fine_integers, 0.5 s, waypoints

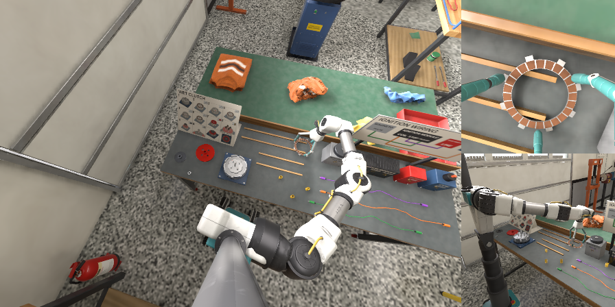R 685 -235 28, -2 9 -100, -15 -98 -9, 121, tips 0 -67 200, 58 34 200, -58 34 200. Base. Camera 32 15 1115, 34 16 -93, 41 -91 -1
68528,-23455,2777,-30425,2324,385,12142,0,-6693,19977,5823,3358,19972,-5816,3362,19955,0,0,0

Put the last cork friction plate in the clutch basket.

68477,-23375,1736,-30333,2435,413,12098,0,-6715,19975,5817,3376,19966,-5804,3347,19950,4,-2,0
